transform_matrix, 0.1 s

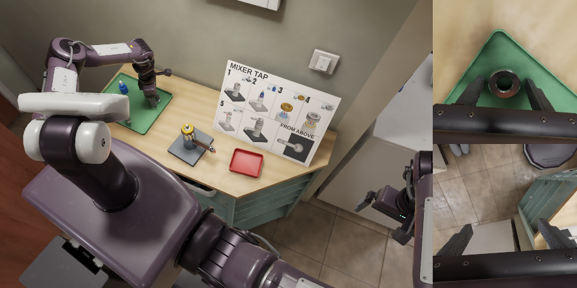R 379 -483 326, 0 0 -100, 0 100 0, 110. L 523 439 26, 0 0 -100, -77 -63 0, 70. Base. Camera 12 -248 1052, 39 28 -88, 55 -84 -2
right matrix: -1.000 0.000 -0.003 0.379 0.000 1.000 0.001 -0.483 0.003 0.001 -1.000 0.326; gripper: 0.110
left matrix: 0.633 -0.774 -0.003 0.523 -0.774 -0.633 0.004 0.439 -0.005 0.000 -1.000 0.026; gripper: 0.070
base: 0.000 0.000 0.000

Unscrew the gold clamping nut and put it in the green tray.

right matrix: -1.000 0.000 -0.001 0.379 0.000 1.000 0.001 -0.483 0.001 0.001 -1.000 0.326
left matrix: 0.634 -0.773 -0.003 0.521 -0.773 -0.634 0.003 0.434 -0.004 0.000 -1.000 0.054
